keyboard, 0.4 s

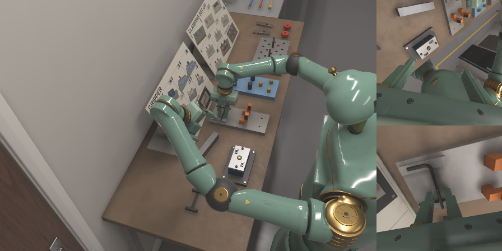R 70 1180 1066, -6 98 -17, 94 0 -34, 21. L -11 923 775, 53 79 32, 68 -62 40, 90. Base. Camera 1219, -5 76 65, 100 7 0

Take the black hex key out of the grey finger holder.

R> f1 x21 L> x40
